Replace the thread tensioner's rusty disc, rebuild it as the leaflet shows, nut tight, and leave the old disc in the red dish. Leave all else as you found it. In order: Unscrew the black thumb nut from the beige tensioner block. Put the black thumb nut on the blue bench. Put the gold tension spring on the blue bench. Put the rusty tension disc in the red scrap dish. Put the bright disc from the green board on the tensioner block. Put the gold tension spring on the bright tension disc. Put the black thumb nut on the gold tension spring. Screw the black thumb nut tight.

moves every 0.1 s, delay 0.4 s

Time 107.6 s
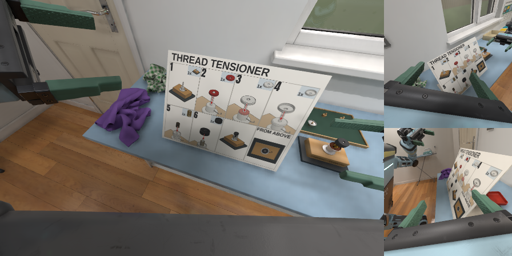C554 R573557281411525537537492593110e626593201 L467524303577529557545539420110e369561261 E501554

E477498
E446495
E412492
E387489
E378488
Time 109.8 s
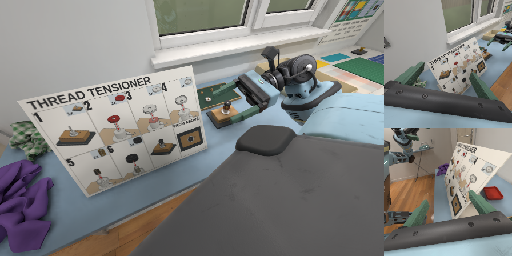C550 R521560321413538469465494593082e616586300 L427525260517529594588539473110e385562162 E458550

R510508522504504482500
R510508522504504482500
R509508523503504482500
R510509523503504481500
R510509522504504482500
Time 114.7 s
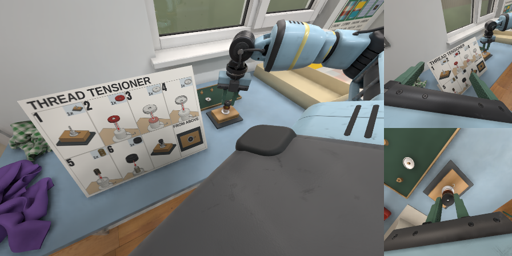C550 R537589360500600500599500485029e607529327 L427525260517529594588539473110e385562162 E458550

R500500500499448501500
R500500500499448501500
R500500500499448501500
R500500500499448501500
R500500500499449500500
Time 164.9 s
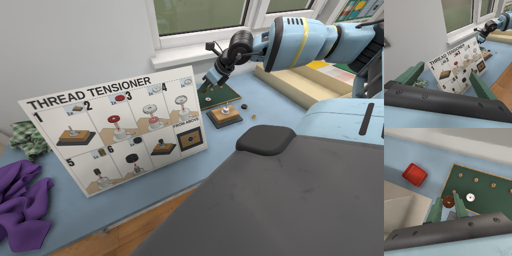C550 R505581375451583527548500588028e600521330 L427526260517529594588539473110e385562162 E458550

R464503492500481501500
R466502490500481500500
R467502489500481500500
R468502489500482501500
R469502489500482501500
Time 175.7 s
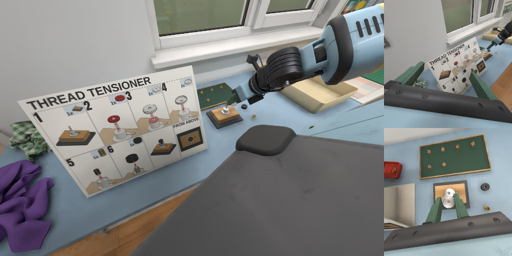C550 R540582355472583548586500551029e619502302 L427525260517529594588539473110e385562162 E458550

hold
R497501506
R494502512
R493503514
R494503512
R496503508
R498504504
R499504502
R499506500
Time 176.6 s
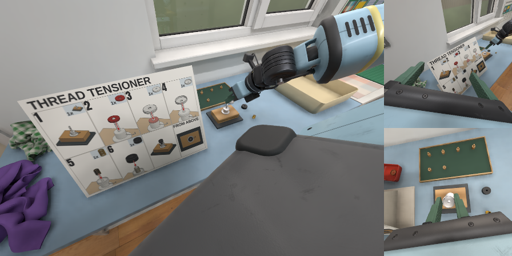C550 R538583360472583548586500551029e618506307 L427525260517529594588538473110e385562162 E458550

R500510500
R500512500
R500513500
R500514499
R500511500
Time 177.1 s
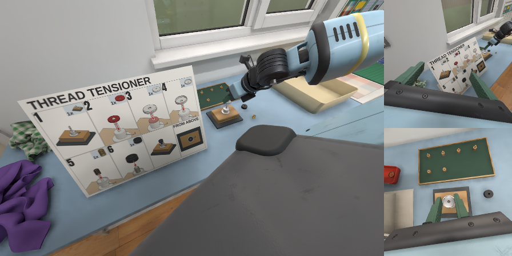C550 R537586361472583548586500551029e617509310 L427525260517529594588539473110e385562162 E458550

R500507500500500500515
R501503500500500500512
hold
hold
hold
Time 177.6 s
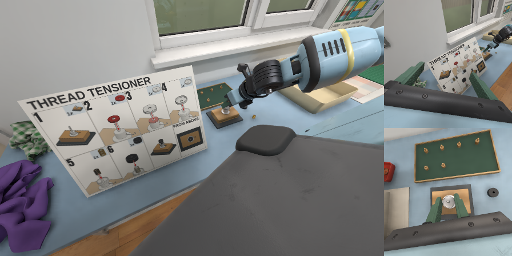C550 R537592361472583548586500551029e618513312 L427525260517529594588538473110e385562162 E458550

hold
R499494500
R500487500
R500480500
R502478499500501500485
R512482497500505500500
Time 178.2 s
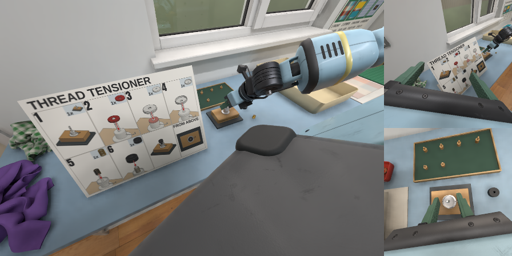C550 R537592361471583548586500551041e618513312 L427525260517529594588539473110e385562162 E458550

R525490495500510500500
R537501492499514499500
R544510490499517499500
R545516490500517500500
R544519492500517500500
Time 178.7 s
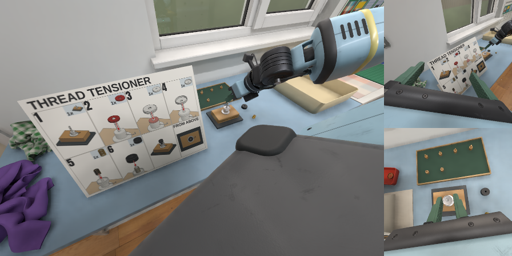C550 R542583360475583550590500544026e619504304 L427525260517529594588538473110e385562162 E458550

R539521494499516499500
R533522496499514499500
R523520499499511499500
R513515501500507499500
R505508502500503499500
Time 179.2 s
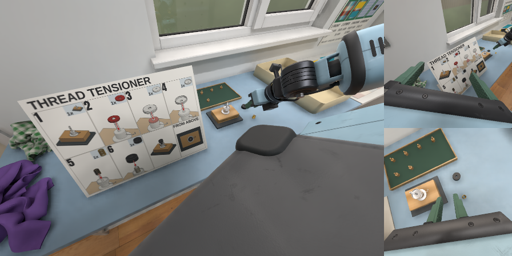C549 R565591356492584554599500514026e623501293 L427525260517529594588539473110e385562162 E458550

hold
hold
hold
hold
hold
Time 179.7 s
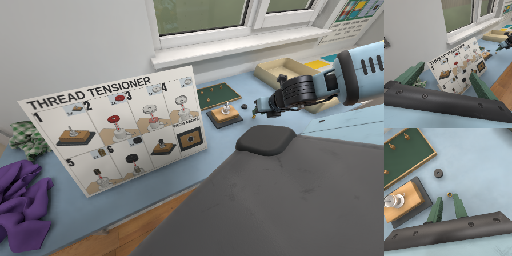C550 R572598356499584554600499503026e625505295 L427525260517529594588538473110e385562162 E458550

hold
R501505502
R502511505
R502514507
R502514508
R501512507
R500510506
R500507504
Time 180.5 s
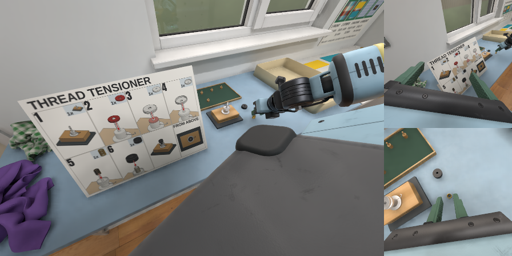C550 R573602358499584554600499503026e625508297 L427525260517529594588539473110e385562162 E458550

R500504503
hold
hold
R500500500500500500483
hold
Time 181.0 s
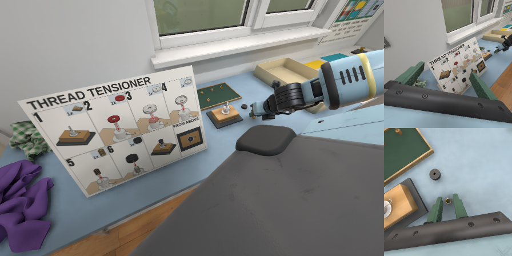C550 R573606361499584554600499503026e625512301 L427525260517529594588538473110e385562162 E458550

hold
hold
hold
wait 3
R500496500500500500497
R500492500500500500497
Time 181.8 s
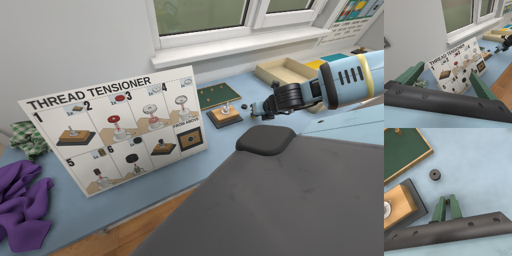C550 R573606361499584554600499503012e625512301 L427525260517529594588539473110e385562162 E458550

R500489500500500500497
R500486499500500500497e497487494
R496481499500496500497
R490476498500492500497
R479470496500487501505
R468467494500484501500
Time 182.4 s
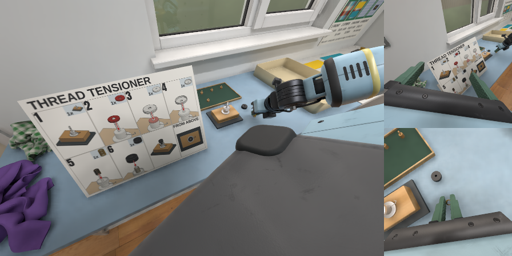C550 R573602361499584554600500503012e624508299 L427525260517529594588539473110e385562162 E458550

R460469492500483500500
R456474492499483500500e488486504
R456480493499483501500e489492509
R459486495500485501500e491500515
R468495499500489501500e494506517
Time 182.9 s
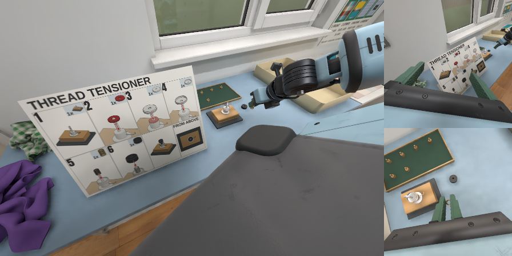C549 R560586358486584552596499527012e621498294 L427525260517529594588539473110e385562162 E458550

R480503502500493501500
R491503502500496501500
R497500501
hold
hold
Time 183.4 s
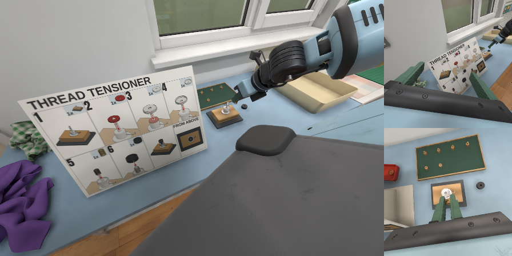C550 R541580356474584547587500549012e617498301 L427525260517529594588538473110e385562162 E458550

hold
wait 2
R497501505
R495502510
R494504512
R494503511
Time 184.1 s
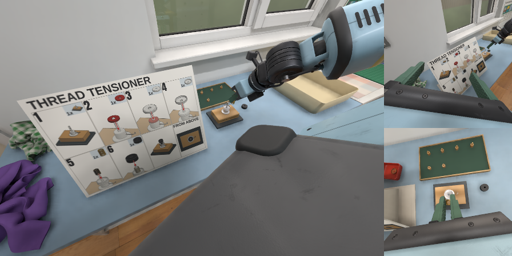C550 R540581356472584547587501550012e617498302 L427525260517529594588539473110e385562162 E458550

R496503507
R498503504
R499505501
R500507500
R500509499
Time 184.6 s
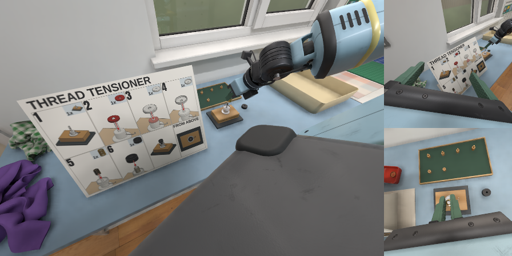C550 R537582361472584546587501550012e615502307 L427525260517529594588538473110e385562162 E458550

R500511499
R500513500
R500513500
R500510500
R500506500500500499515
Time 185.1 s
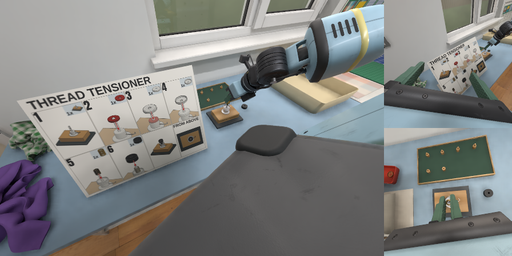C550 R537586361472584546587501550012e616506310 L427525260517529594588539473110e385562162 E458550

R500503500500500499514
hold
hold
hold
hold
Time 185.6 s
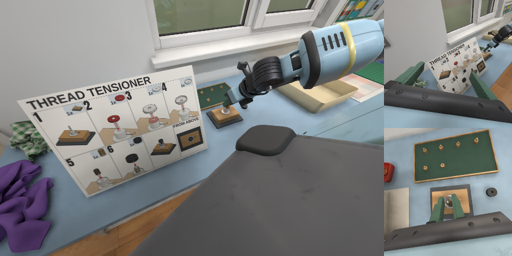C550 R537591361473584547586500550026e616509312 L427525260517529594588538473110e385562162 E458550

R500495500
R500490500e499488495
R500486500
R501484500500499500513
R507486504497497497500
R514490508493494494500
R522498514491491492500
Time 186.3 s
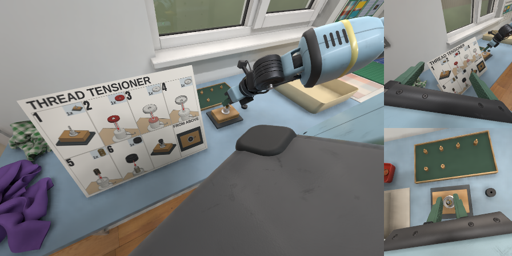C550 R537588361473584547586500550026e615506310 L427525260517529594588539473110e385562162 E458550

R528505518490489491500
R530512518488489490500
R530515517488489489500
R529517516488488489500
R528518515488488489500
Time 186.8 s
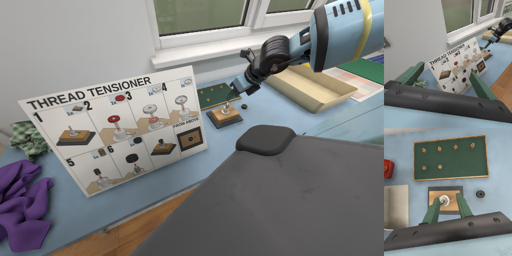C549 R544583366477591535581497559039e613500308 L427525260517529594588538473110e385562162 E458550

R527520514489489490500
R523520512491490491500
R515517508493492493500
R508513504495495495500
R504507501
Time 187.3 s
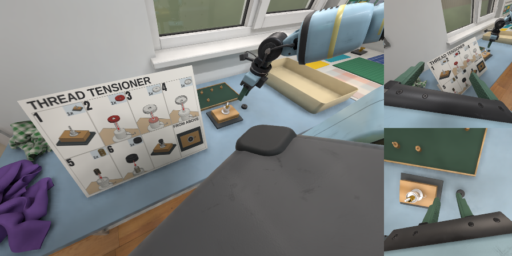C550 R560592375491599510566498575039e612511317 L427525260517529594588538473110e385562162 E458550

hold
R500500500
hold
hold
hold
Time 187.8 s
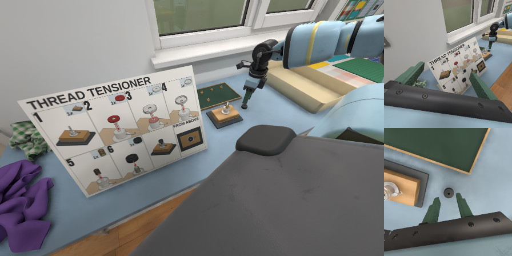C550 R566599378500600500557500582039e611518321 L427525260517529594588538473110e385562162 E458550

hold
R500500500500476500500
R500500501500453500500
R499500500499445500500
R500500500499447500500
R500504501500460500500
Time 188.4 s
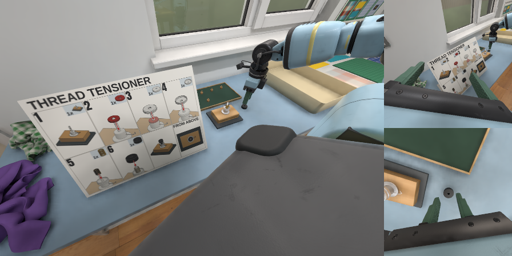C550 R566599378500600501545500589039e611518321 L427525260517529594588538473110e385562162 E458550

R501508501500473500500
R501513500499479500500
R501517500500481500500
R501517500500481500500
R500514500500481501500
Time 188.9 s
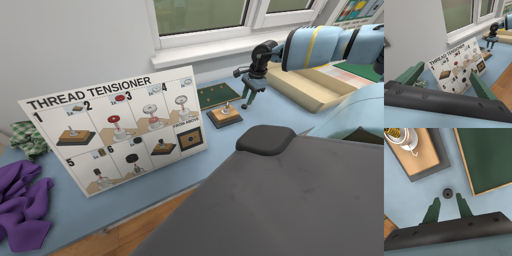C550 R566600379500600500466500594039e613524322 L427525260517529594588538473110e385562162 E458550

R500510500500481501500
R500506500500482500500
R500503500500489500500
hold
hold
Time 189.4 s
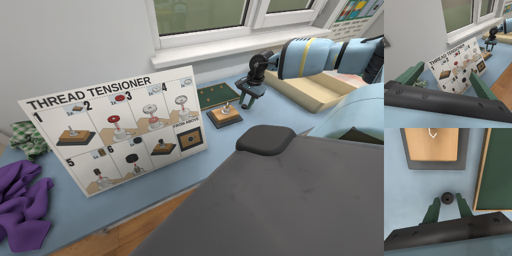C550 R566608379499600500434499575039e613529322 L427525260517529594588538473110e385562162 E458550

R500500500500500500485
hold
hold
hold
hold
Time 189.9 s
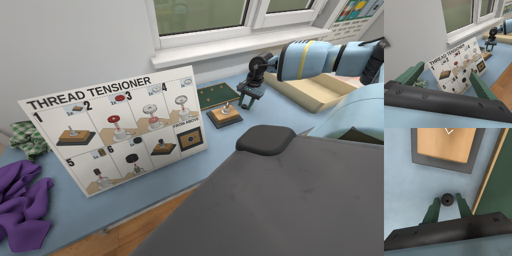C550 R566609379499600500427499569035e613530322 L427525260517529594588539473110e385562162 E458550

R500500500500500500495
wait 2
R500495500
R500490500
R499488499500496500500
R498487499500492500500
R495484498500488500500
R492481497500485500500
R489480495499483500500
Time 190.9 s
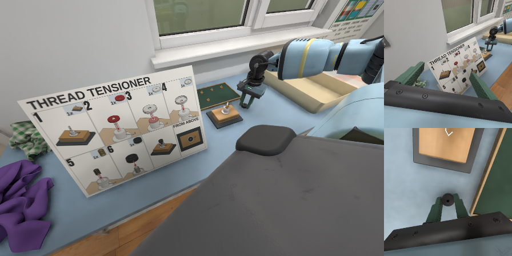C550 R566606379500600500427499568028e613528322 L427525260517529594588539473110e385562162 E458550

R487482493499483500500
R486484492500483500500
R485484492500483500500
R483485492500483500500
R483486491499482500500
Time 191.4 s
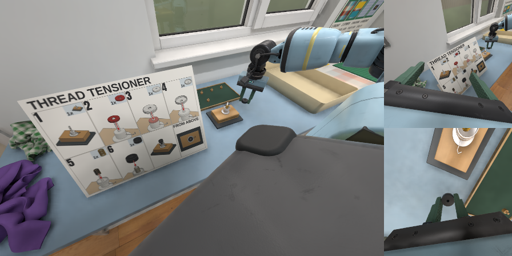C550 R561596376500600500410500544028e613524322 L427525260517529594588539473110e385562162 E458550

R483487491499482500500
R482488491500483501500
R481489490500483501500
R481490490500483500500
R481491491500483500500
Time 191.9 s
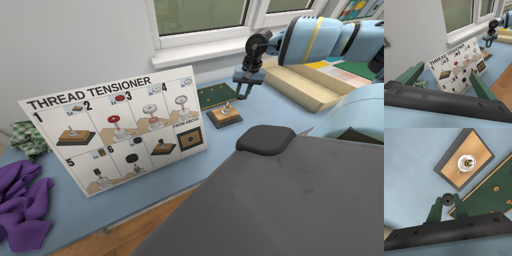C550 R553589372500600500401500515028e611522323 L427525260517529594588538473110e385562162 E458550

R481492490500483501500
R481495490500484501500
R484498492500485500500
R489502494499489500500
R494505497500493500500
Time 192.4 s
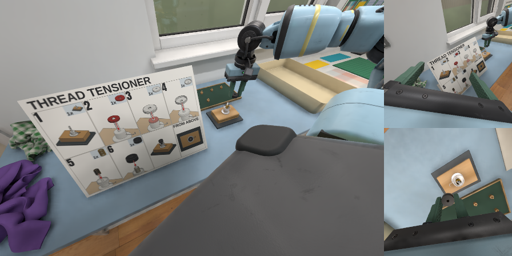C550 R542583366500600500402500479028e606516324 L427525260517529594588538473110e385562162 E458550

R498504499
R499501500500499500500
hold
hold
hold
